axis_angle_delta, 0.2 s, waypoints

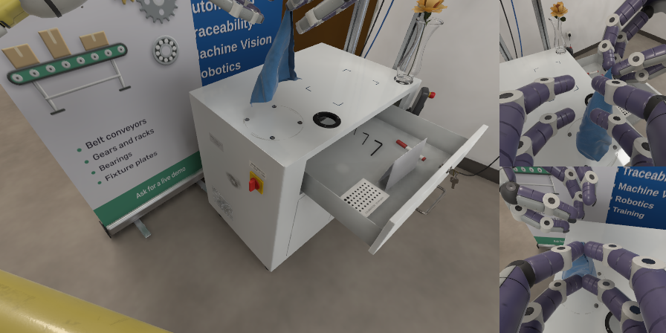R 886 107 1200, 32 70 -64, 91 -42 0, 0, tips 30 -9 235, 29 14 235, -29 8 236, -29 -11 235. L 919 225 1209, 38 -80 -47, -90 -43 0, 24, tips 29 25 235, 29 -25 235, -29 -25 235, -29 25 235. Camera 149 23 1397, 67 20 -71, 29 -96 0

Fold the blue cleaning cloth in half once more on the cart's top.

right position: 0.0 0.0 0.0; rotation: 0.68 -0.73 0.00 1.1; thumb: 0.0 1.7 -0.8; index: 0.0 -2.3 -1.1; middle: 0.0 -2.3 -1.1; ring: 0.0 2.2 -1.1
left position: -0.2 1.4 -0.4; gripper: 2.4; thumb: 0.0 0.0 0.0; index: 0.0 0.0 0.1; middle: 0.0 0.0 0.0; ring: 0.0 0.0 0.0
